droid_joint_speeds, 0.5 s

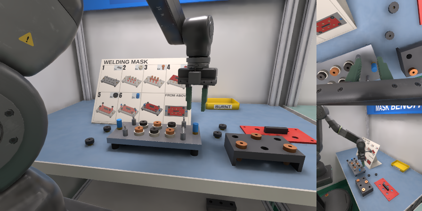R joints 14 37 90 0 54 -5, 507 -184 114, 0 -1 -100, -16 -99 1, 35. Torso joints 477. Base. Camera -9 -212 265, 92 28 -28, 28 -96 -2

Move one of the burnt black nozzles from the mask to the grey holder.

[-0.26, -0.10, 0.30, 0.00, -0.22, -0.21, 0.69, 0.000, 0.000, 0.000, 0.000]
